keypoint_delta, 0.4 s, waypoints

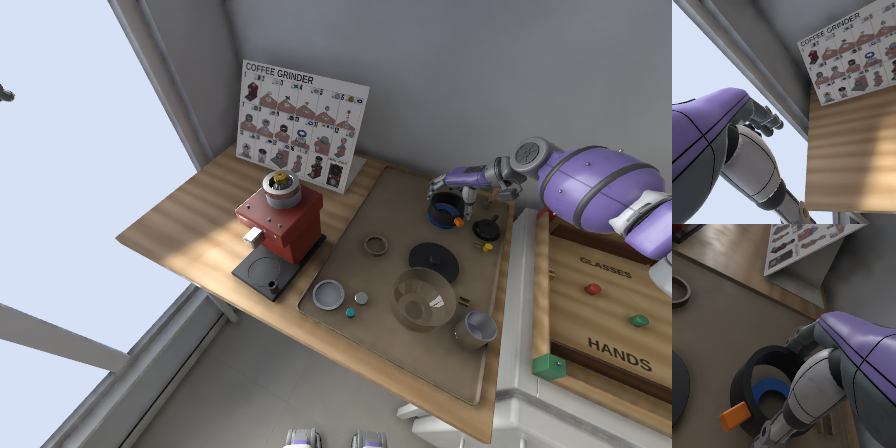R 293 503 466, 0 100 0, -71 0 70, 89, tips 15 -7 125, 24 97 125, 7 98 125, -10 43 56. L -441 165 290, 0 100 9, -3 9 -100, 96, tips 15 12 123, 21 -106 124, 4 -106 125, -13 -107 122. Base. Head 1 51. Camera 580, 0 78 63, 100 0 0

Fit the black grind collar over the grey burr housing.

R446451491483501504518501495t499519503i499485502m500490500r500500500 L500500500
